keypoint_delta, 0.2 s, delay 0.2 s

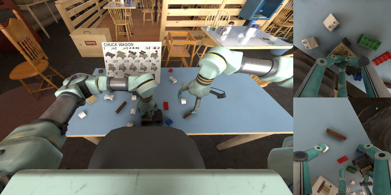R 229 420 301, 0 100 0, -91 0 -41, 93, tips 0 -54 146, 47 27 146, -48 27 147. L -2 504 281, 1 100 1, 24 -1 97, 0, tips 0 6 144, 4 -5 144, -7 -4 145. Base. Head 0 52. Camera 1281, 0 79 62, 100 0 0

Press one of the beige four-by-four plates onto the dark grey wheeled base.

R500500501500501500500501500t500500501i500500500m500500500 L499517499498501497498500497t500499500i498504499m505503497 B500500500 E501500
